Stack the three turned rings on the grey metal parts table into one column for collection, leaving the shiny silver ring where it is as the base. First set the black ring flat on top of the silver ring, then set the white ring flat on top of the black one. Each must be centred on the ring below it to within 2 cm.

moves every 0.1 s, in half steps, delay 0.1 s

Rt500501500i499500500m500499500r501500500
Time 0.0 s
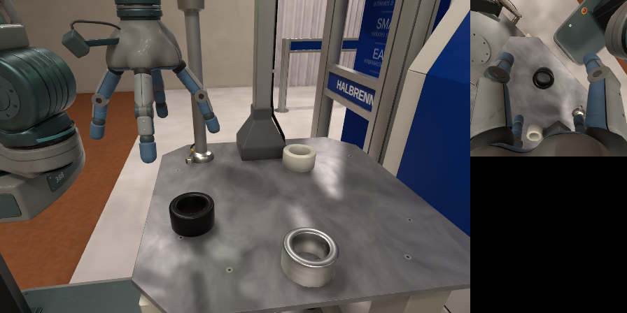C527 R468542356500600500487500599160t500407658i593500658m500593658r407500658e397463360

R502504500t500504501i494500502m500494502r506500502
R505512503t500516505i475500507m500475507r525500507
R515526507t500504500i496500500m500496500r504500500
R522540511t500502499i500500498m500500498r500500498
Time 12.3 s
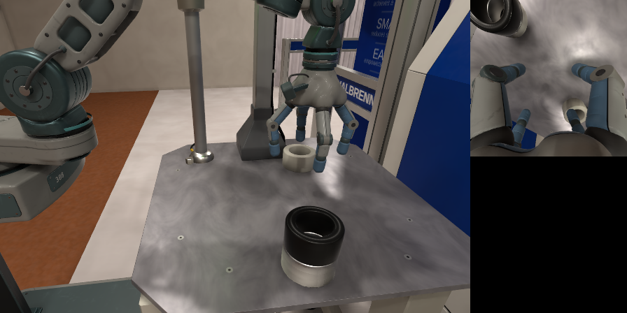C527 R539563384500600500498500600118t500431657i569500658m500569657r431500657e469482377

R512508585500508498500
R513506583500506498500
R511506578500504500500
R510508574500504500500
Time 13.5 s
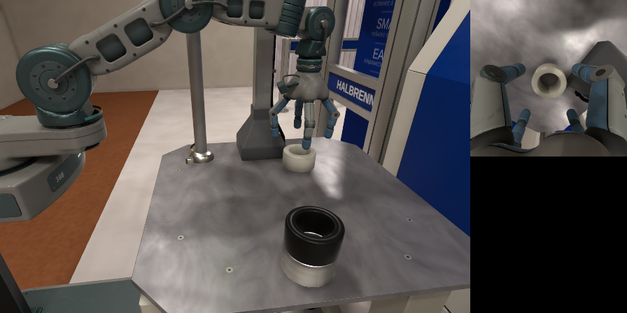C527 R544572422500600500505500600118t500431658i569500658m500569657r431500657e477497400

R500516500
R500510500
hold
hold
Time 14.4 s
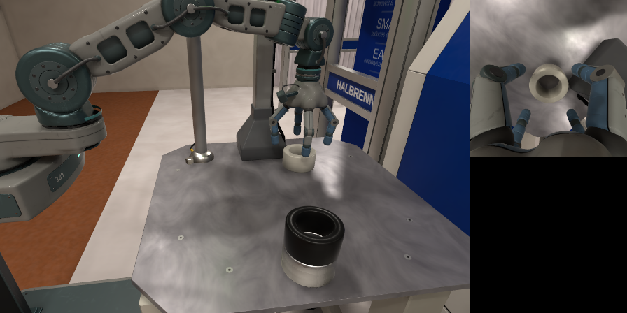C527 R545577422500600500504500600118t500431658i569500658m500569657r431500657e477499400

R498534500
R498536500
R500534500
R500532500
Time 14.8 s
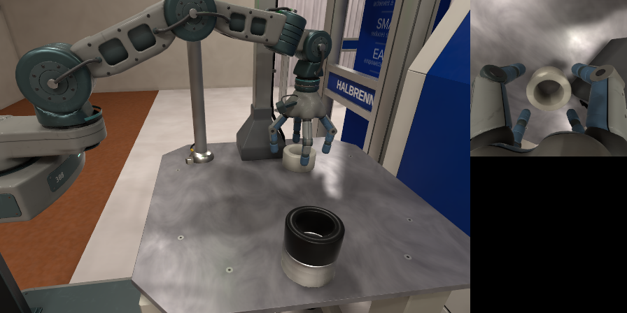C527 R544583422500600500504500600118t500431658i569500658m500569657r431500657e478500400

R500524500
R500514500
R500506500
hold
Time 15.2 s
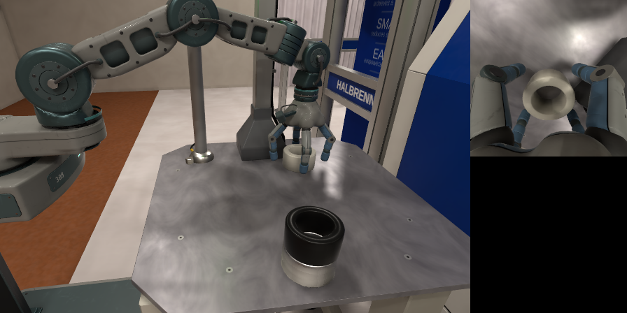C527 R544588422500600500504500600118t500431658i569500658m500569657r431500657e479503400

hold
Rt500512500i488500500m500488500r512500500
hold
Rt500512500i489500500m500488500r512500500
Rt500512500i488500500m500488500r512500500
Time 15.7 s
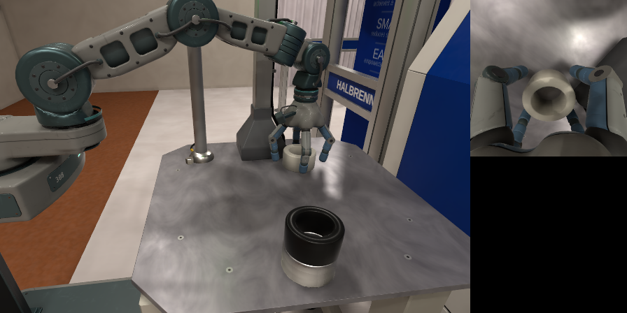C527 R544589422500600500504500600102t500440658i561500658m500561658r439500657e479503400

Rt500512500i488500500m500488500r512500500
Rt500506500i488500500m500489500r511500500
Rt500508498i488500498m500487498r512500498
Rt500521494i468500490m500468490r531500491
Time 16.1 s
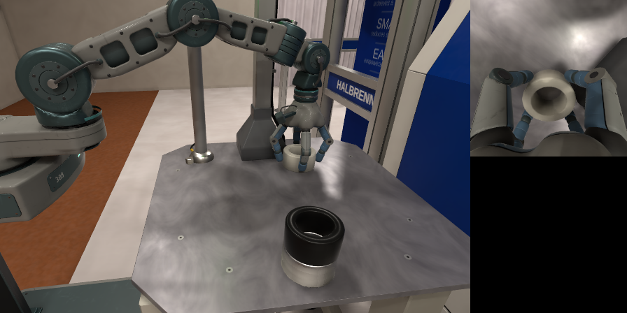C527 R544589422500600500504500600083t500450657i551500658m500551658r449500658e479503400

Rt500533488i452500479m500451479r548500479
Rt500533488i451500479m500450478r549500479
R500500500
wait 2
R500496500
R500492500
R500484500
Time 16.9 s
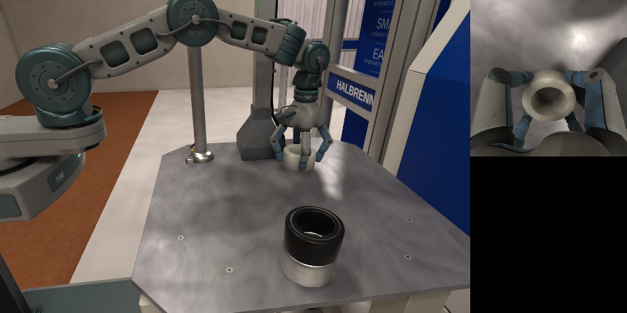C527 R544589422500600500504500600081t500451657i551500658m500551658r450500657e479503400

R500476500
R500468500
R500460500
R498452498
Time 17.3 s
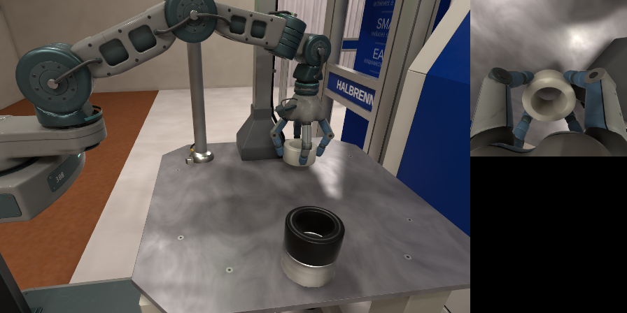C527 R544583422500600500504500600081t500451657i551500658m500551658r450500657e478501400

R499448494
R498444483
R496444471
R492450453
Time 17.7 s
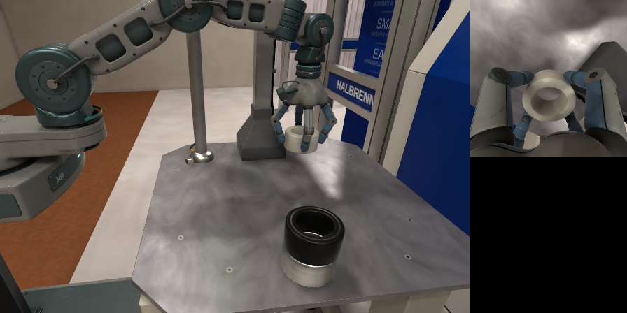C527 R544571419500600500505500600081t500451657i551500658m500551658r450500657e476495397

R491458441
R489468428
R487478421
R486482415
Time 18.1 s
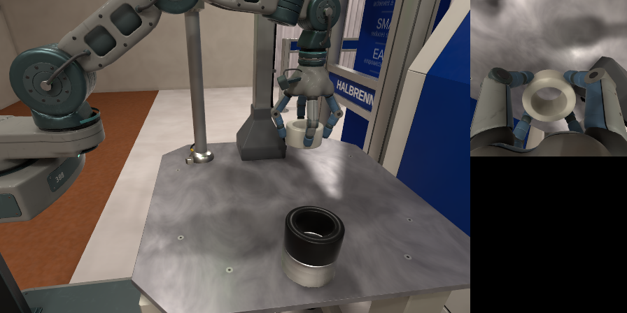C527 R542565407500600500504500600081t500451657i550500658m500551658r450500657e473488391

R486482413
R487484411
R485484409
R485484409
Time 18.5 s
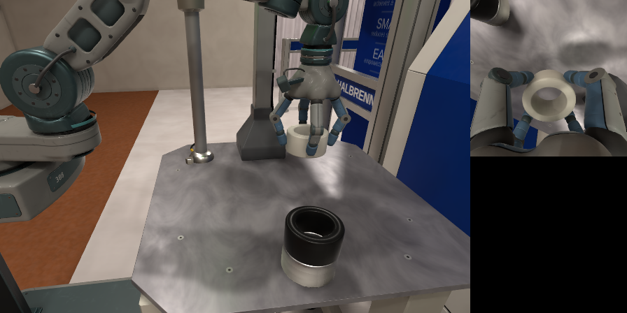C527 R539561386500600500504500600081t500451657i550500658m500551658r450500657e469481378

R485484409
R485484411
R485484411
R486484415
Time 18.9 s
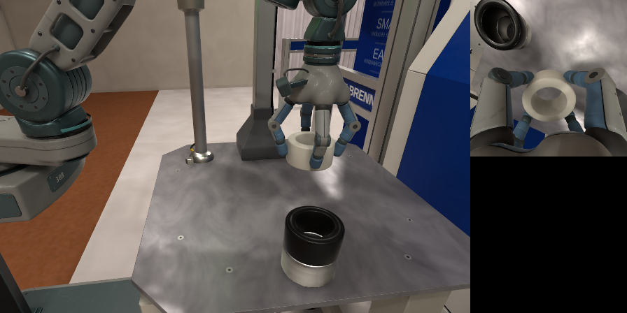C527 R536558367500600500504500600081t500451657i550500658m500551658r450500657e465478367

R487484417
R487486421
R488486426
R489488430t500531490
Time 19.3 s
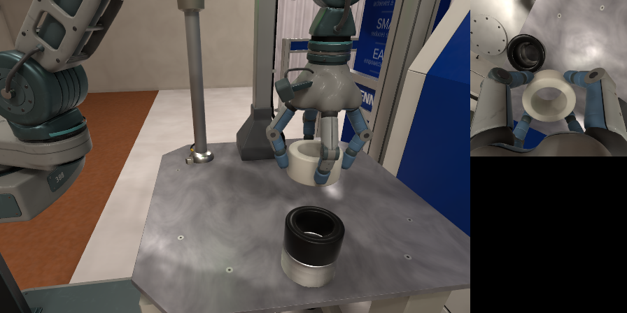C527 R533555350500600500504500600081t500451657i550500658m500551658r450500657e463476359

R490488434
R491496441
R491502449
R494512460
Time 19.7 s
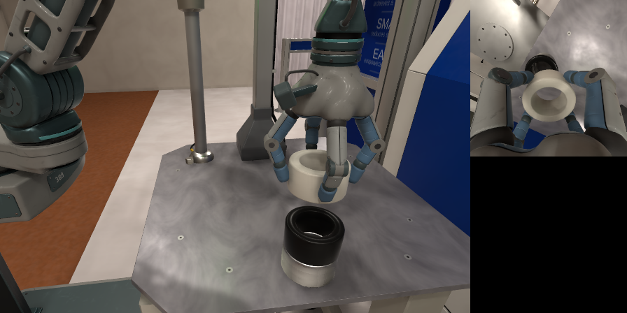C527 R531554339500600500504500600081t500451657i550500658m500551658r450500657e462476354

R496520471
R498524483
R497522493
R498516500
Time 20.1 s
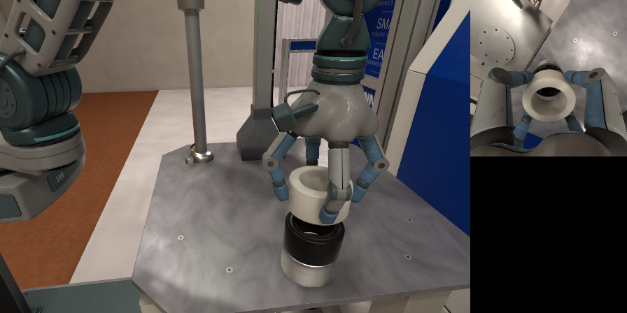C527 R531559333500600500504500600081t500451657i550500658m500551658r450500657e462478350

R500510500
hold
hold
hold
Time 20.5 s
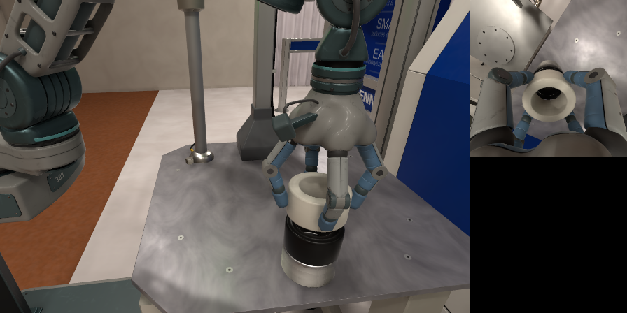C527 R531561333500600500504500600081t500451657i550500658m500551658r450500657e463478350

R500502502
R500506502
R500510502
R500512500
R498514500
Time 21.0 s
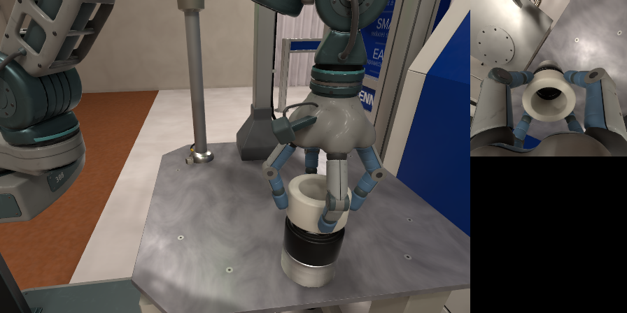C527 R531562333500600500504500600081t500451657i550500658m500551658r450500657e463478350

R498514500
R500512500
R500506500
R500502500
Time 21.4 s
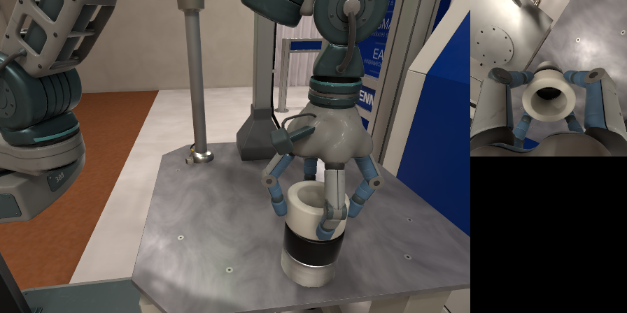C527 R531565333500600500504500600081t500451657i550500658m500551658r450500657e463479350

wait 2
R500502500t500516497i474500493m500473493r526500493
Rt500499500i499500500m500499500r499500500
Rt500498500i502500500m500502500r498500500
Rt500496500i504500500m500504500r496500500
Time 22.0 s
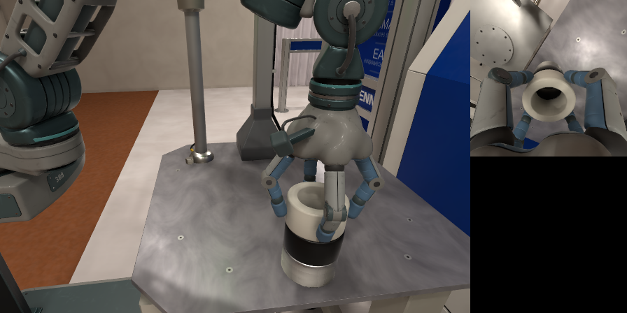C527 R531565333500600500504500600084t500449657i552500658m500552658r448500657e463479350

Rt500490500i510500500m500510500r491500500
Rt500480500i520500499m500520499r480500499
Rt500484501i516500500m500516500r484500500
Rt500491500i509500500m500509500r490500500
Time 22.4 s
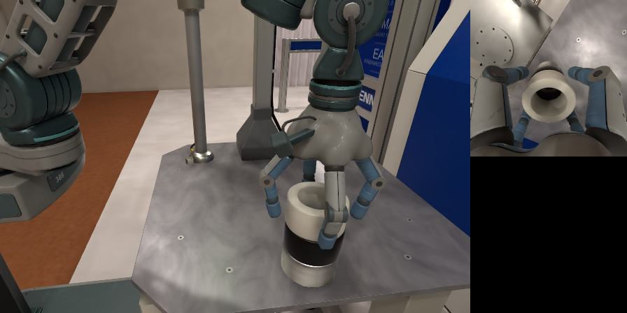C527 R531566333500600500504500600111t500435657i565500658m500565658r436500657e464479350

Rt500499500r498500500
hold
R500496498t500496500i505500500m500504500r495500500
R500488498t500495500r495500500
R500476500t500491500i509500500m500509500r491500500
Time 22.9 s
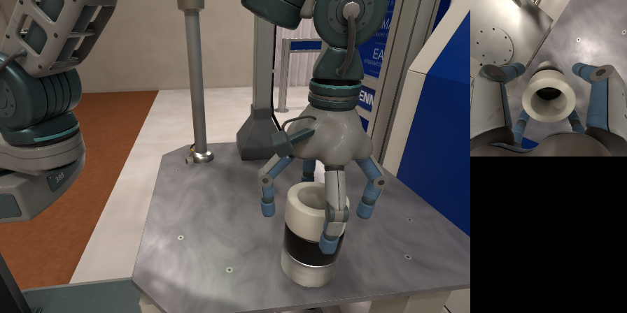C527 R531565333500600500504500600122t500430657i570500658m500571658r430500657e464479350

R498462500
R500448500t500491500i510500500m500510500r490500500
R500436500
R496426501t500490500i510500500m500510500r490500500
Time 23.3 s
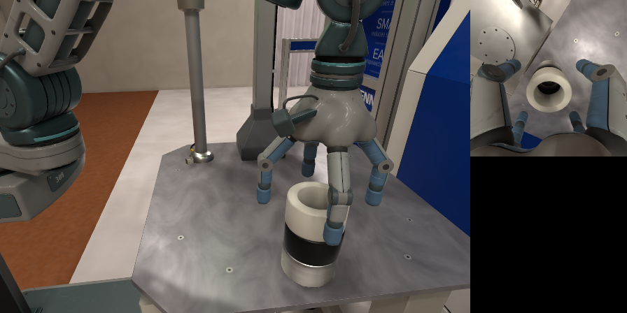C527 R531558333500600500504500600140t500420657i579500658m500579658r421500657e462477350

R489422502
R478426505t500491500i509500500m500509500r491500500
R465438509
R456454513
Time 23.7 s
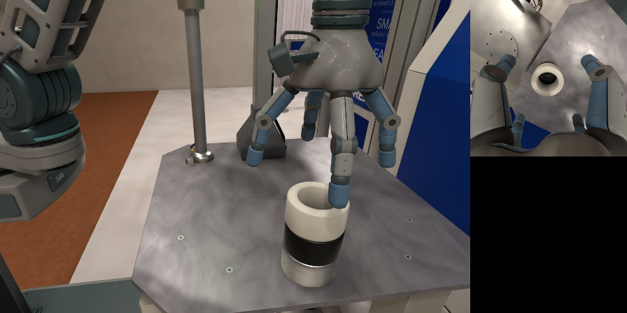C527 R528542334501600500505500600160t500410657i590500658m500590658r411500657e458474351

R454466512
R463478510
R474486507
R485494503
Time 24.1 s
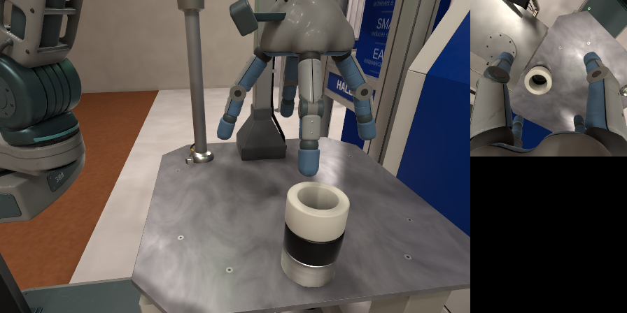C527 R520534336501600500504500600160t500406657i594500658m500594658r406500657e449468353

hold
hold
R500500500
hold
